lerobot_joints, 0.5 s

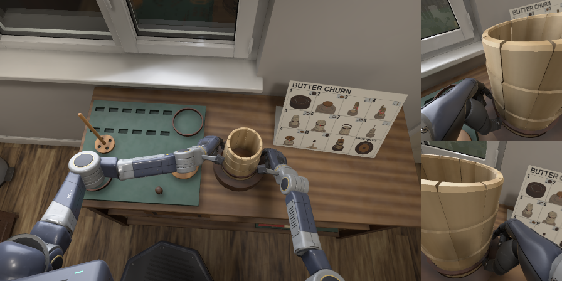R joints 62 78 -104 75 101 -33 10, 587 -283 104, -1 42 -91, 100 3 1, 29, tips 12 17 124, 13 79 125, 6 43 72, -10 41 64, -22 39 58. L joints 3 66 -84 68 34 -54 88, 583 -132 104, 2 -42 -91, -100 -4 0, 29, tips 15 -16 124, 15 -77 125, 7 -44 75, -10 -40 66, -22 -39 60. Torso joints 602. Base. Camera 187 -196 1195, 37 10 -92, 26 -97 0
{"right_j1.pos": 62.5, "right_j2.pos": 78.5, "right_j3.pos": -103.7, "right_j4.pos": 75.4, "right_j5.pos": 101.2, "right_j6.pos": -32.6, "right_j7.pos": 9.7, "right_grip.pos": 30, "right_thumb_x.pos": 12.2, "right_thumb_y.pos": 17.0, "right_thumb_z.pos": 124.0, "right_index_x.pos": 13.5, "right_index_y.pos": 79.1, "right_index_z.pos": 125.3, "right_middle_x.pos": 6.3, "right_middle_y.pos": 43.3, "right_middle_z.pos": 71.8, "right_ring_x.pos": -9.7, "right_ring_y.pos": 40.6, "right_ring_z.pos": 64.4, "right_little_x.pos": -21.7, "right_little_y.pos": 39.2, "right_little_z.pos": 58.0, "left_j1.pos": 2.9, "left_j2.pos": 66.1, "left_j3.pos": -84.4, "left_j4.pos": 68.4, "left_j5.pos": 33.6, "left_j6.pos": -54.2, "left_j7.pos": 87.6, "left_grip.pos": 31, "left_thumb_x.pos": 15.2, "left_thumb_y.pos": -16.0, "left_thumb_z.pos": 124.2, "left_index_x.pos": 15.0, "left_index_y.pos": -77.0, "left_index_z.pos": 125.2, "left_middle_x.pos": 6.6, "left_middle_y.pos": -43.7, "left_middle_z.pos": 74.7, "left_ring_x.pos": -10.0, "left_ring_y.pos": -40.3, "left_ring_z.pos": 66.4, "left_little_x.pos": -21.6, "left_little_y.pos": -39.4, "left_little_z.pos": 59.9, "t1.pos": 602.1, "forward.pos": 0.0, "left.pos": 0.0, "turn_left.pos": 0.0}

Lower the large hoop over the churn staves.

{"right_j1.pos": 62.1, "right_j2.pos": 77.7, "right_j3.pos": -103.8, "right_j4.pos": 75.2, "right_j5.pos": 101.2, "right_j6.pos": -32.6, "right_j7.pos": 9.1, "right_grip.pos": 13, "right_thumb_x.pos": 15.3, "right_thumb_y.pos": 21.7, "right_thumb_z.pos": 124.0, "right_index_x.pos": 15.5, "right_index_y.pos": 71.7, "right_index_z.pos": 125.5, "right_middle_x.pos": 6.3, "right_middle_y.pos": 44.3, "right_middle_z.pos": 67.5, "right_ring_x.pos": -9.6, "right_ring_y.pos": 41.6, "right_ring_z.pos": 60.1, "right_little_x.pos": -21.0, "right_little_y.pos": 39.9, "right_little_z.pos": 54.2, "left_j1.pos": 2.4, "left_j2.pos": 66.4, "left_j3.pos": -85.6, "left_j4.pos": 67.6, "left_j5.pos": 33.9, "left_j6.pos": -53.0, "left_j7.pos": 88.7, "left_grip.pos": 14, "left_thumb_x.pos": 21.1, "left_thumb_y.pos": -21.0, "left_thumb_z.pos": 123.9, "left_index_x.pos": 15.9, "left_index_y.pos": -74.6, "left_index_z.pos": 125.9, "left_middle_x.pos": 6.7, "left_middle_y.pos": -43.8, "left_middle_z.pos": 74.1, "left_ring_x.pos": -10.0, "left_ring_y.pos": -40.3, "left_ring_z.pos": 66.4, "left_little_x.pos": -21.3, "left_little_y.pos": -39.4, "left_little_z.pos": 59.2, "t1.pos": 600.9, "forward.pos": -0.1, "left.pos": 0.1, "turn_left.pos": 0.0}
